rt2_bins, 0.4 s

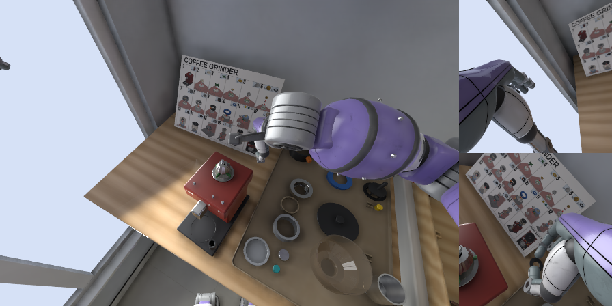R 380 -68 211, 0 -1 -100, 100 1 0, 8, tips 18 31 107, 18 62 108, 6 45 62, -11 43 55. L 357 449 415, 9 0 -100, -100 0 -9, 96, tips 15 12 123, 21 -106 124, 4 -106 125, -13 -107 122. Base. Head 1 51. Camera 76 2 580, 63 1 -78, 2 -100 0

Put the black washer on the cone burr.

0 106 182 152 128 128 185 255 128 128 128 128 128 128 128 128 128 128 128 128 128 128 128 128 128 128 0 128 128 128 128 128 128 128 128 128 128 128 128 128 128 128 128 128
